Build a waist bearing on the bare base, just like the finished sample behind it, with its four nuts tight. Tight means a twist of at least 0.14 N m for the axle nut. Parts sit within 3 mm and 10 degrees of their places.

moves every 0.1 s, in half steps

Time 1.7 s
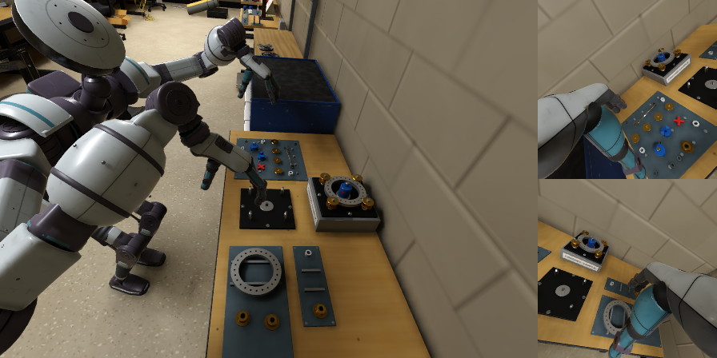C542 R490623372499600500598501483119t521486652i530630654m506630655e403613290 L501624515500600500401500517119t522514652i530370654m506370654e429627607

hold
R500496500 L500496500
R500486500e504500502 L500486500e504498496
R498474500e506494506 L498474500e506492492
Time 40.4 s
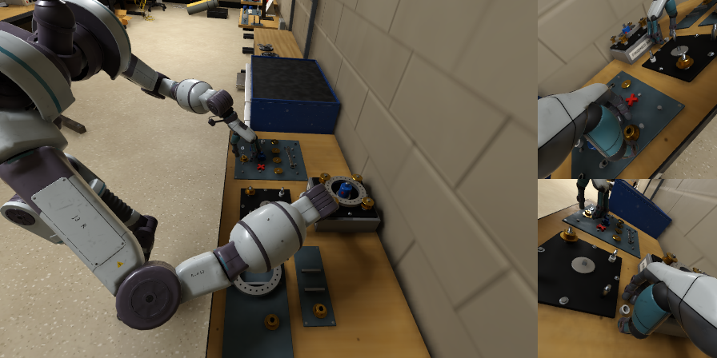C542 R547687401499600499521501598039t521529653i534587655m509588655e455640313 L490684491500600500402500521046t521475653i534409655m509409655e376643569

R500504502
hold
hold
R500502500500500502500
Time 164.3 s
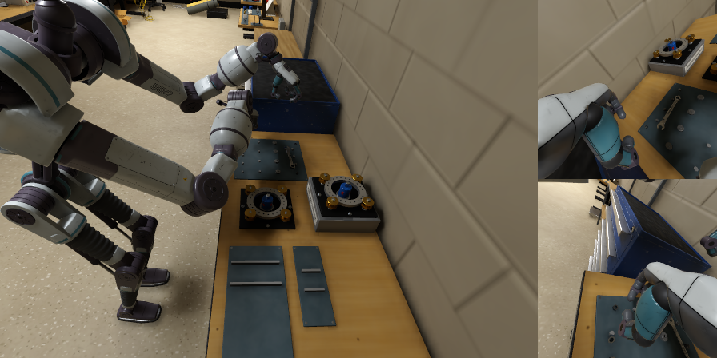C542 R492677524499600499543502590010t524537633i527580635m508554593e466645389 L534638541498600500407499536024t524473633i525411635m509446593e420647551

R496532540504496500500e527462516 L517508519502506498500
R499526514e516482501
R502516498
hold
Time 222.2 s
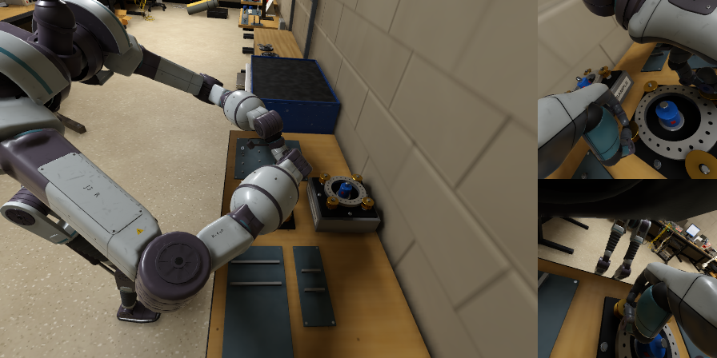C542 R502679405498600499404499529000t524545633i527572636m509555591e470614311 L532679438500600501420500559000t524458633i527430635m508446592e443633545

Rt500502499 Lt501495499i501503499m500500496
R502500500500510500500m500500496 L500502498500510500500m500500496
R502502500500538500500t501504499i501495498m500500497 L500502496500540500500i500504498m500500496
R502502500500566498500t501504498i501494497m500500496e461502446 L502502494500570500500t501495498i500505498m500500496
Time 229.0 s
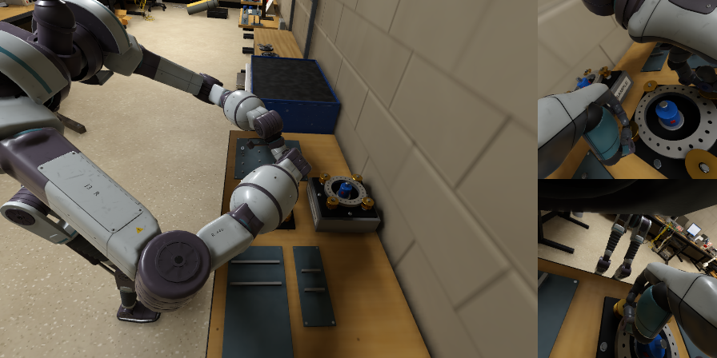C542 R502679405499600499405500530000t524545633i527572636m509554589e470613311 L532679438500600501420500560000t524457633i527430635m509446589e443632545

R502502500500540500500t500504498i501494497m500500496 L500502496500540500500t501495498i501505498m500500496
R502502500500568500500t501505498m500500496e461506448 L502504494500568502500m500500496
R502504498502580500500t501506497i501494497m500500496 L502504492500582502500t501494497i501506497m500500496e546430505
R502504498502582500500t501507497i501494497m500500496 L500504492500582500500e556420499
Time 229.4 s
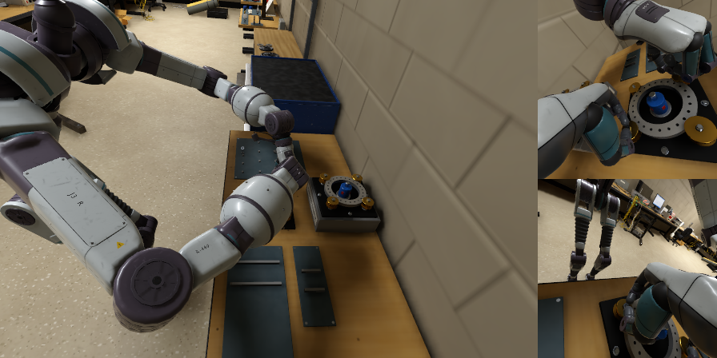C542 R502679405499600498428500569000t524544633i527571635m509555585e464614302 L532680437500600501456499590000t523458633i527431635m509445584e448625546

R502504498502582500500t501508496i501493497m500500496 L500502494500580500500t502492497i501506497m500500497e551446481
R500504498502582500500 L500502494498582502500
R500504498502584498500t501509496i501493497m500501497 L500502494498586502500t502490496i501507497m500499497
R500504498502588498500 L498502494500588502500
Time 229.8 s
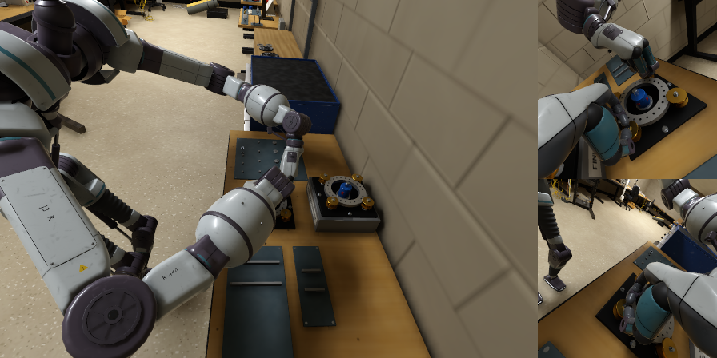C542 R503679404498600498479502598000t524543633i527570635m509555580e453614290 L532680436501600501513499599000t524458633i527431635m509445581e458618540

R500504498502588498500 L498502494500588502500e557488425
R500504498502584498500e442514458 L498502494502586502500m500500498
R498504498502580498500 L496502496502582502500
R498504500502578498500 L496502496502580502500
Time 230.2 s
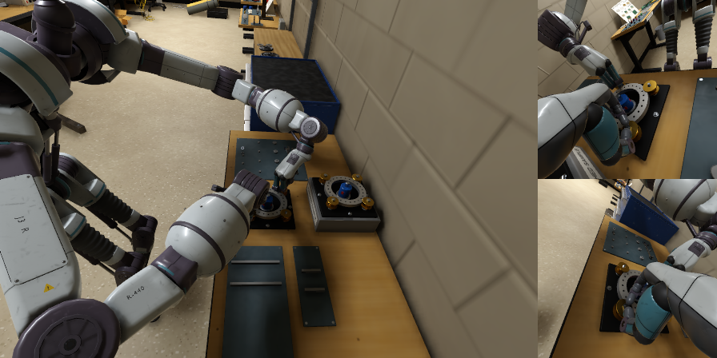C542 R503679403498600499537502593000t524543633i527570635m509556580e443616281 L532680436500600500566500575000t524458634i527431635m509445579e468615525

R498504500502578498500 L496502496502578502500
R498504500500580498500 L496502498502578500500e540476428
R498504502500580498500 L496502498502580500500
R498504502498588498500 L496504498502590500500
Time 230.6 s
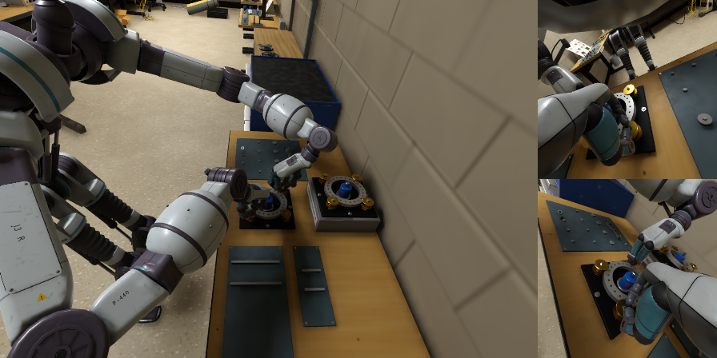C542 R503680402497600500581502559000t523543633i527570635m509556580e437623281 L531680436500600500596500528000t524458634i527431635m509445579e476611512

R498504502498598498500 L496504500502598500500e532470434
R498504502498606498500 L496504500502604500500
R498502502496608498500 L496504502504608500500
R498502502496596498500e532572596 L496504502504598500500e518466471
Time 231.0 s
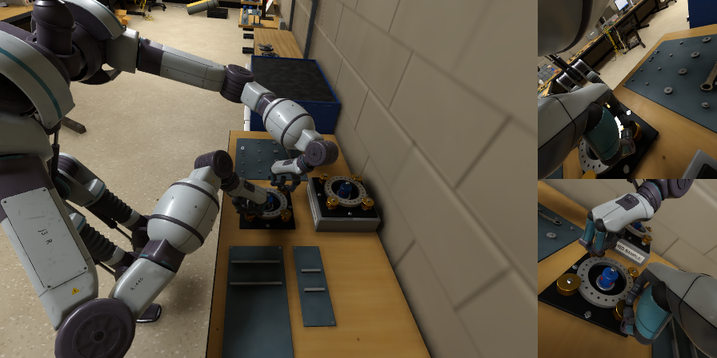C542 R502680401498600501599502489000t523543633i527570635m509556580e437639294 L530680436500600500590500456000t525458634i527431635m509445579e481606501

R500502504496558498500 L498502502502560500500
R502502504496522500500
hold
hold
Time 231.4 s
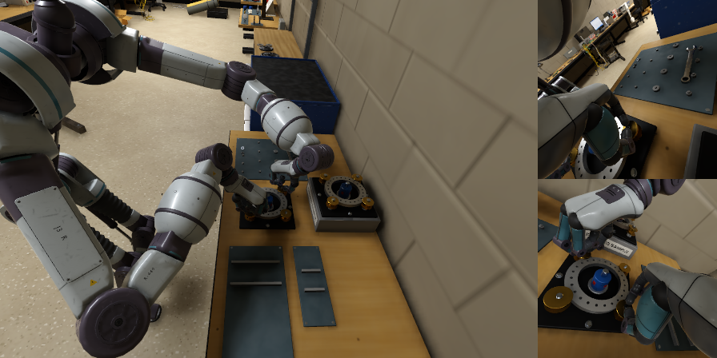C542 R501680401498600501596502473000t522543633i527570635m509556580e440644301 L530679436500600500581500442000t525458634i527431635m509445579e482602500

R504502502498496500500t502506498i501495498m500500499 L500502498500496500500t501493497i501505498
R504500502498492500500t500501499i500499499m500500499 L502502498500492500500t500498499i500501499e504490496
R502500504498484500500t500499500i500501500m500500501 L502502498500484500500t500501500i500499500e502492498
R502502504500474500500m500500501 L504502498500474500500
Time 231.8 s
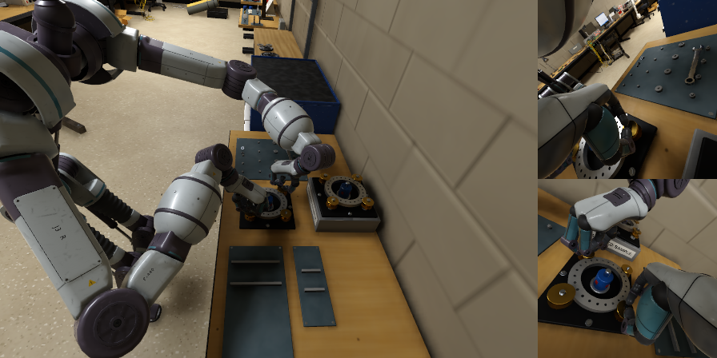C542 R502679402499600499598501481000t522542633i527570635m509556579e440643300 L530679436500600501586500448000t525458633i527430635m509445579e483601499

R502502500500450500500t501499500i500502500e491456447 L504502498500450500500t500502500i500499500
R502502500500424500500t500498500 L506500496500424500500t500502500i500499500
R502500500502406500500t500496500i499504500 L506500498500406500500t500505500i499496500e484526535
R504500500504398502500t499495500i499504500 L506502500500400500500t500504500i499495499
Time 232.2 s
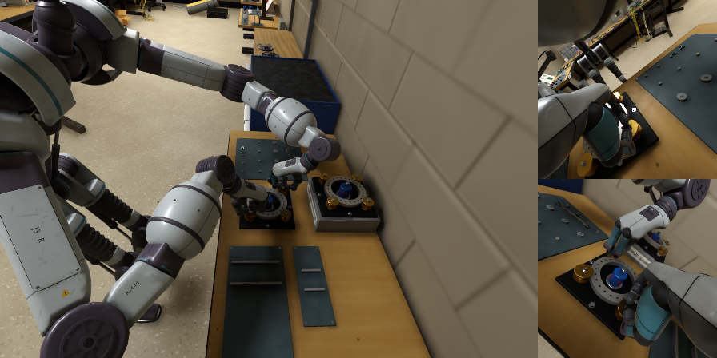C542 R502680402499600498594502534005t522539633i527573635m509556580e438632288 L531680436500600502600500500005t524461633i527427635m509445579e481606503

R504498500504402502500t500497500i499504500m500500501 L506500502498402500500t500502500m500500501
R504500502504412500500t501501500i500503500m500499506e506430460 L504502502496412500500t500499500i500497500m500501506e468526570
R504498502504418500500t502502500m500498509 L504500502496418500500m500500507
R504498500504422502500i500501500m500499509 L504500502498422500500m500500507
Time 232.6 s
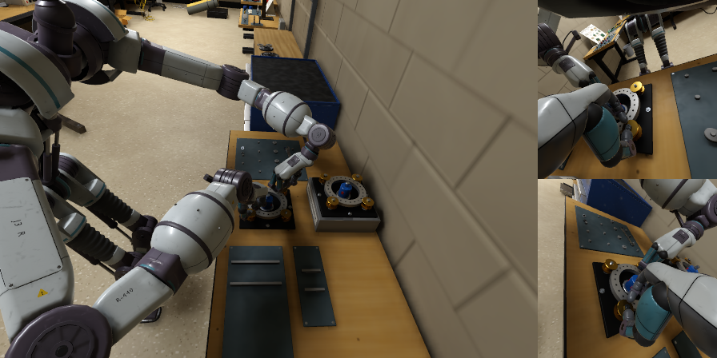C542 R503680403500600498556502583006t523539633i527577635m509554587e439618280 L532680436500600502581499559007t524461633i527423635m509445585e475611516

R502500502504424504500t501501500m500500507 L502500504498422500500t500499500m500500507e459518576
R502500502504424502500 L502500504496424498500m500500506
R502500504502422502500 L502500504496422498500m500500505
R500500504502416502500m500500501 L502502504498418498500m500500503e449512577
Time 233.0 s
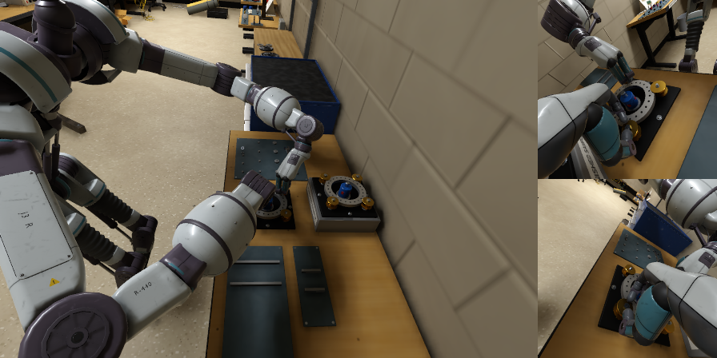C542 R503680403500600499505501600006t524539633i526577635m509554592e446613282 L532680436499600502538498593006t525461633i527423635m509445592e466614530

R500500504500412504500 L502498504498414498500
R500500504500412504500 L500500504496412498500
R498500506500414502500 L498502504496414498500e452498567
R498500504500416502500 L498500504496418498500e453512551
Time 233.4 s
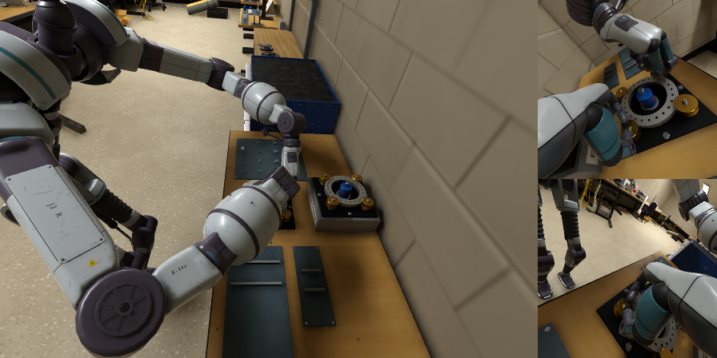C542 R503680404500600500447500585006t524539633i526577635m509554592e456614292 L533680437499600502478498597006t525461633i527423635m509446593e457614544

R498498504498416502500 L498498502498420498500e444552529
R498500504498416502500 L496500502498418498500e434596504
R496500504498416502500 L498500504500416496500e439602488
R496500502496426502500 L500500504500426496500
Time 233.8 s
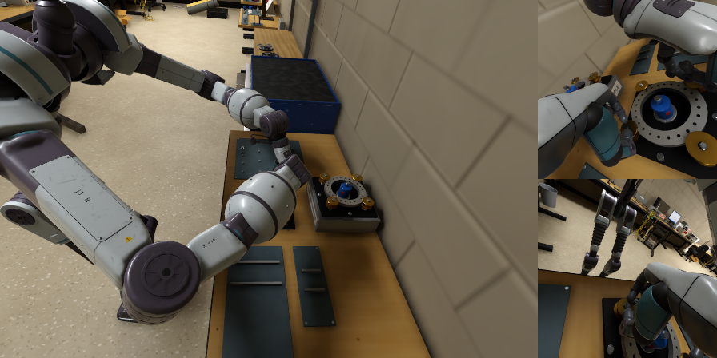C542 R502680405499600501409499541006t524539633i526577635m509554592e467614305 L532680438498600500428498569006t525461633i527423635m509446593e446629546

R498498500496454502500 L502496502500456496500
R500500500 L500498500
hold
R500500500 L498502498502500498500
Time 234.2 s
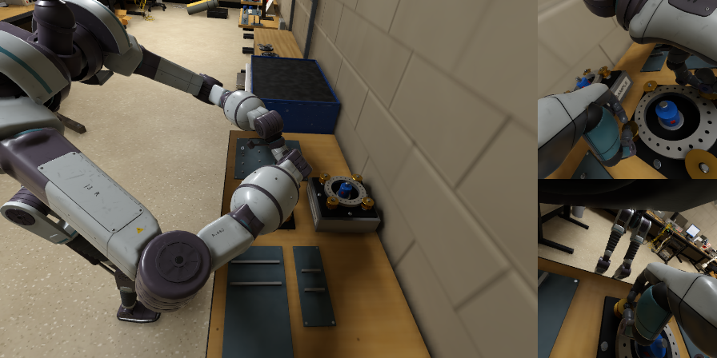C542 R502680405498600500404499529006t524539633i526577635m509554592e470613311 L532680438500600500420499560006t525461633i527423635m509446593e443633545

hold
hold
Rt500502500i500498500 Lt500498500i500502500
Rt500505500i500495500 Lt499495500i500505500
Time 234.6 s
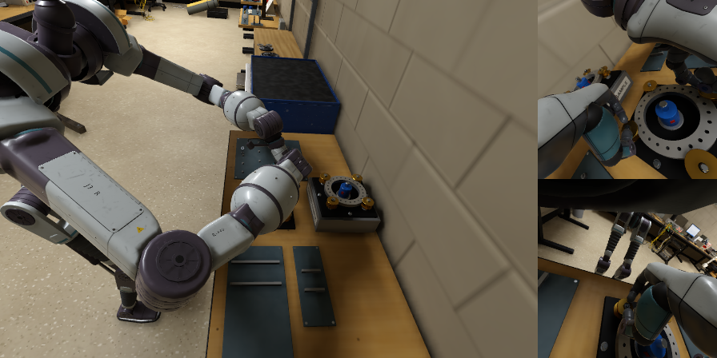C542 R502680405498600499404499529005t524540633i526576635m509554592e470613311 L532680438500600501420500560005t525460633i527424635m509446593e443633545

hold
Rt500504500i500495500 Lt500496500i501505500
Rt500503500i500499500 Lt500501499i500505500
Rt500503500i500501500 Lt500502499i500505500
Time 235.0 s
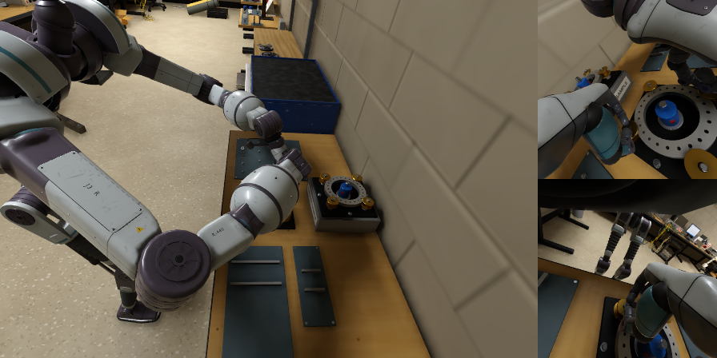C542 R501679405498600499404499529000t524545634i527572636m509554592e470613311 L532680438500600501420500560000t524457633i527429636m509446593e443633545

Rt500504500i500501500 Lt500500499i500501499
Rt501501499i501496499 Lt501496499i501502498m500500498
R500502500500510500500t501501498i501494498m500500497 L500502500500510500500m500500496
R500502500500538498500m500500496 L500500498500538500500t501495499i501503499
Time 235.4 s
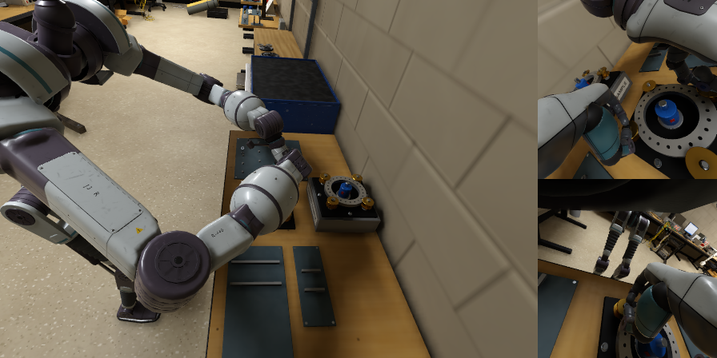C542 R502679405498600499406499534000t524545633i527572636m509554591e470613310 L532680438500600501423500564000t524457633i528430635m509445590e443633545

R502502500500566498500t500503498 L502502494500564500500t500495498m500500496
R502502498500578500500m500500497e454504437 L502502492500578502500i500505498m500500496e540446502
R502502498502582500500m500500497 L500502492500584502500t501494497i500505498m500500496e556422499
R502502498502584500500t501506498i501496498m500500497 L502502494498584502500t502493497i501505498m500500496e557434483
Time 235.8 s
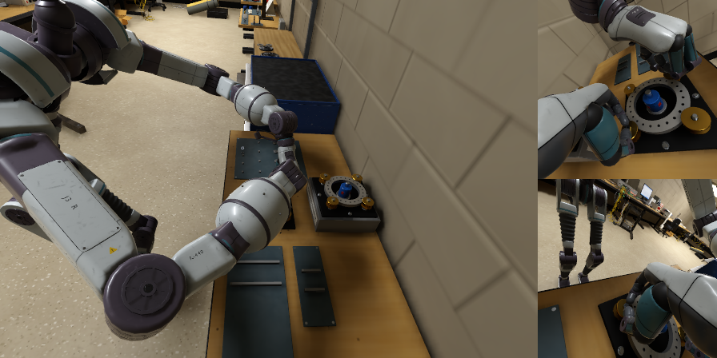C542 R502680405499600498438501578000t524544633i527571635m509554587e462614299 L532680437501600502468499595000t523458633i527430635m509445585e451622546

R502502498502584498500 L500502494498584502500t502492497i501505498m500500496
R502502498502586498500t501507497i501495498m500501497 L498502494500586502500
R502504498502590498500 L498502494500590502500t501490496i501506497m500499497
R500502498504588498500t501508497i501494498m500500497 L498500494500588502500e557488425
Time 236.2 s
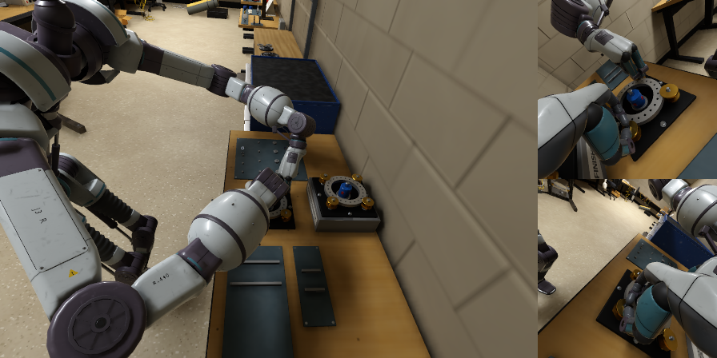C542 R503680404498600498495502600000t524543633i528570635m509555584e451614287 L532680436501600500529499596000t524458633i528431635m509445581e460618536

R500502498504584498500e442514458 L498500494500584502500i501507497m500499497
R500502498502580498500t501509496i501494497m500500497 L496500494502580502500
R498504500502580498500e455532483 L496502496502580502500
R498504500500578498500 L496502496502580500500
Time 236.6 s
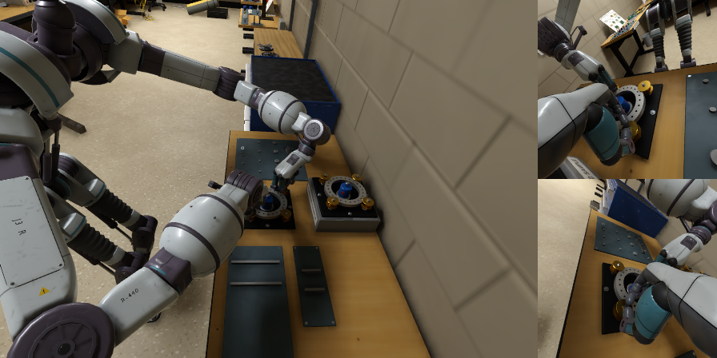C542 R503680403498600499550502587000t524543634i528570635m509555581e441617280 L531680436500600499576500565000t524458634i527431635m509444579e470615522

R498504500500578498500t501510496m500501498 L496502496502580500500e540474426
R498502500500580498500 L496502498504580500500
R498502502500588498500 L496502498504588500500
R498502502498598498500 L496502500504598500500e532470432
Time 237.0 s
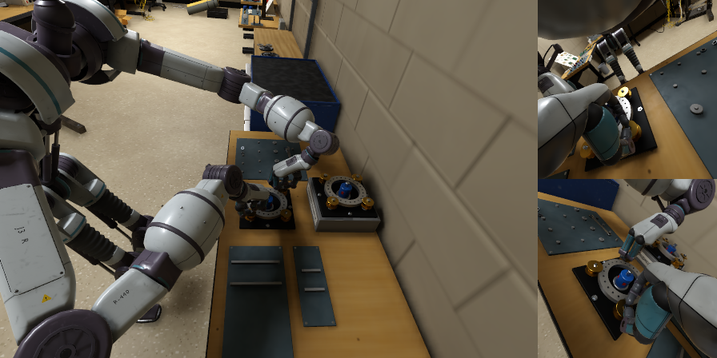C542 R502680402497600501590502544000t523543634i528570635m509556579e436626282 L531680436500600500599500511000t524458634i527431635m509444579e477610509

R498502502496606498500 L496502500502606500500
R498502502496608498500 L496502502502608500500e525464455
R498502502496598498500e535568592 L496502502504596500500
R500502502496560498500 L498502500504558500500
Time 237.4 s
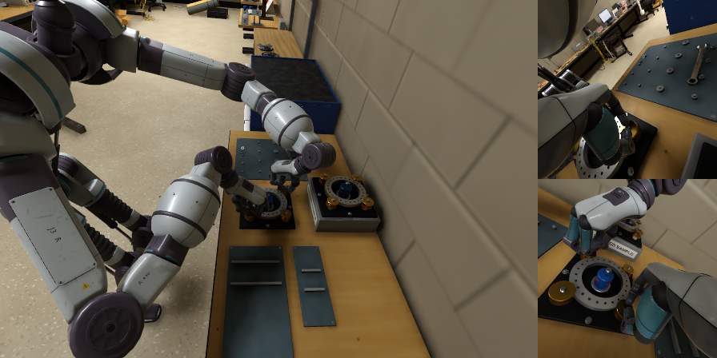C542 R501680402498600502597502476000t522543634i528570635m509556579e438643298 L530680436500600500583500445000t524458634i527431635m509444579e482604500

Rt503510495
R504502502 L498502500502504500500
hold
hold
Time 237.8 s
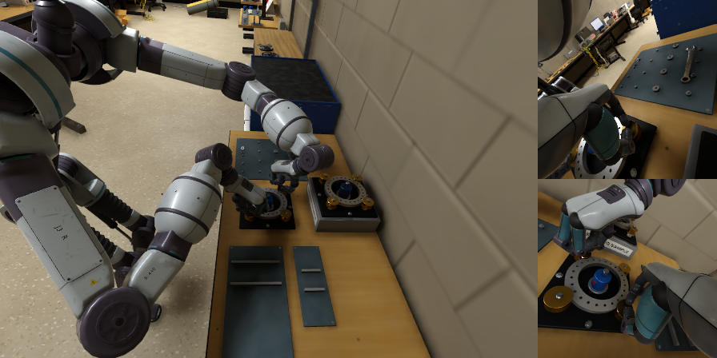C542 R501680402499600500596501473000t522543634i528570635m509556579e440644301 L530679436500600501581501441000t524458634i527431635m509444579e482603499

R504502502498496500500t502507497i500496498 L500502498500496500500t501493497i501504498e502494500
R504500502498492500500t500502499i500499499 L500502498500490500500t500498499i500501499e504486498
R504500502500486500500t500499500i500501500 L502502498500484500500t500501500i500499500e506480498
R504500502500474500500 L502502498500476500500e506474500
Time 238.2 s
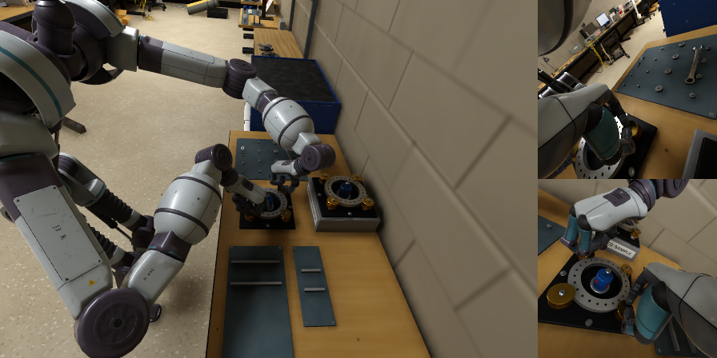C542 R502680402499600500598501480000t522542634i527570635m509556579e440643300 L530680436500600501586500448000t525458634i527430635m509444579e483600499

R502502500500450500500t501499500i500502500 L504502498500450500500t500502500i500499500e508462506
R502500500500424500500t501498500i500502500 L506498498500424500500t500502500i500499500e503472518
R502502500502406500500t500496500i500504500 L506498498498412500500t500505500i499496500
R504502502502398502500t500495500i500504500e486414425 L506500498498410500500t500503500i499493500m500501505e483518553
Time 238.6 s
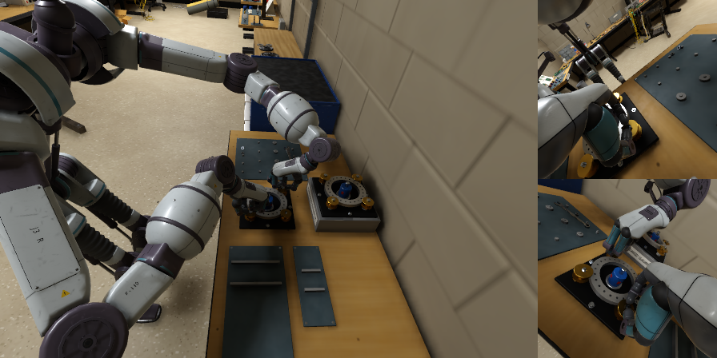C542 R502680402499600498594502534005t523539634i527573635m509556579e438632288 L531680435500600502600500498005t524461634i527427635m509444579e483596503

R504500502504402502500t500498500i499504500m500499505 L504502502498414500500t500501500m500500507
R506496502504412500500t501501500m500499507 L504500504498422500500i500497500m500500507
R504498502506418502500m500498509 L502502504496430502500m500500507
R504498500504420502500m500500507 L504498500496444500500m500501506
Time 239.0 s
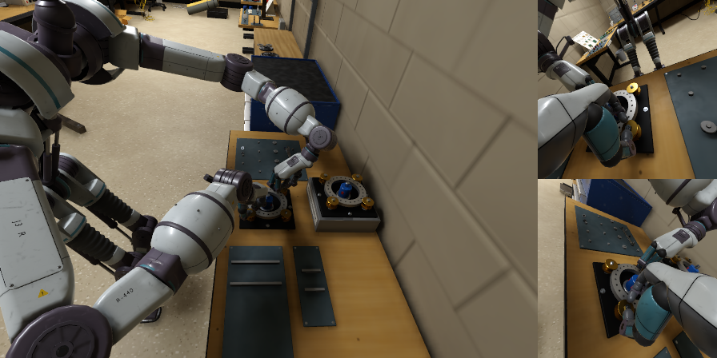C542 R503680403499600498556502583006t523539634i526576635m509554587e439618280 L532680436500600502587499549007t524461634i527423636m509445588e479600514

R504498500504422502500m500500506 L502500500498468500500t500499500m500501506
R502500502504424502500m500500504 L500500500498490500500
R502500502502422502500m500500503
R502500504502418502500
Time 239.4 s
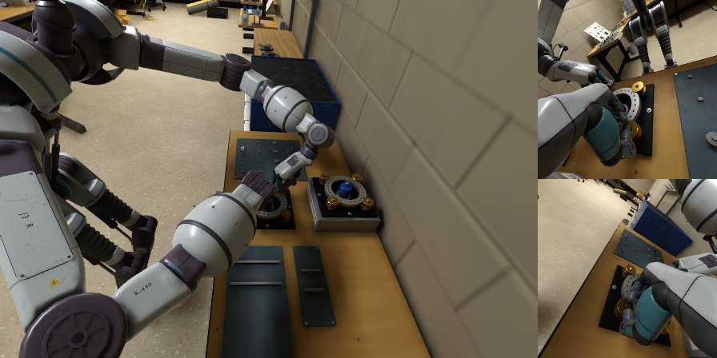C542 R503680403500600499505501600006t523539634i526577635m509554592e445613282 L532680436500600501583500556006t524460634i527423636m509446593e477601518

R500498506500412502500
R498500506500404502500
R498498506500394502500e575502579
R498500504498384504500
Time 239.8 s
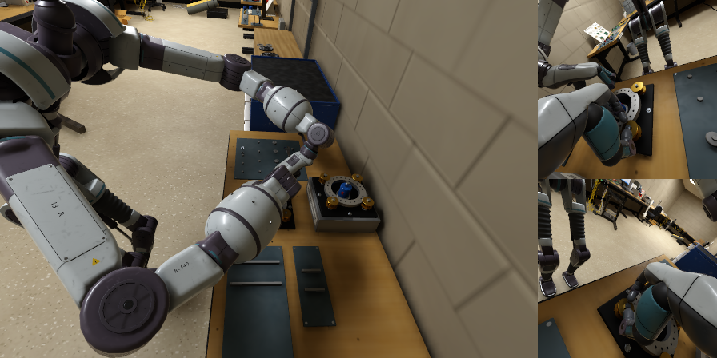C542 R502680404500600500440500580006t523539634i526577635m509554592e457615293 L532680436500600501583500556006t524460634i527423636m509446593e477601518

R498498504498376502500e586490601
R498498504498388502500
R498496504496432502500
hold
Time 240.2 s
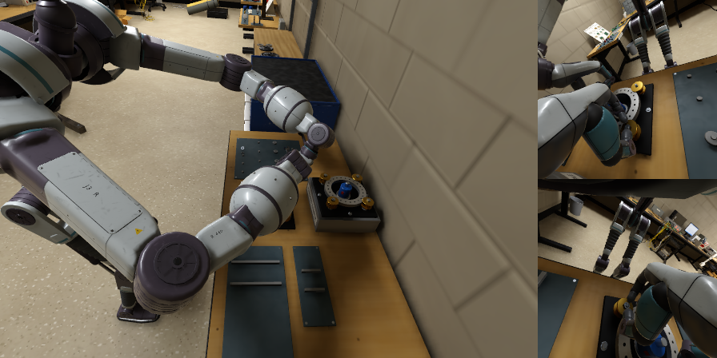C542 R502680405499600500404499530006t523539634i526577635m509554592e470613309 L532680436500600501583500556006t524460634i527423636m509446593e477601518

hold
hold
Rt501503499i500498500 L500500500500498500500t500498500i500503500
R502500502500508500500t501505499i501495500 L500500500t500495500i501505500
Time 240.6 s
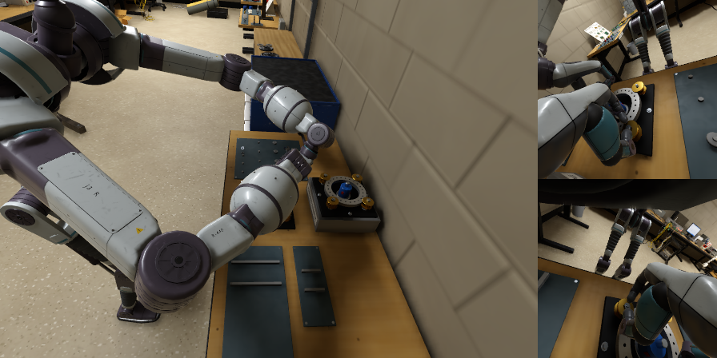C542 R502680405499600499405499530004t524541633i526576635m509554592e470613310 L532680436500600501582500557004t524460634i527424636m509446593e477601518

R500502502500548500500t501505500 L500500500500498500500i501505500
R500502500500594500500t500504500i500495500e446506427 Lt500496500i501505500
R502502494500618500500t500503500i500495500 Lt500497500i500505500
R502500494502620498500t500499499i500495500 Lt500502500i500505500
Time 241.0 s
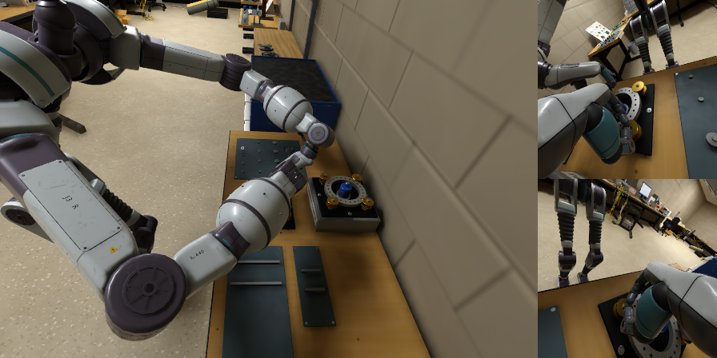C542 R503680405498600497441501581000t523543634i527570636m509554592e462614299 L532680436500600501582500557000t525456634i527430636m509446593e477601519

R502500496504610498500t502504497i501497498e423496413 Lt500497497i500504498
R502500496504598498500t503512494i502490494m500500497 Lt502485491i503513491m500500497
R502500496504592498500t503510496i502493496m500500496 L500500502500506500500t504474484i505521485m500501496
R500500498504584496500t502511496i501492496e439512454 L498500502500530500500t504470481i505524481
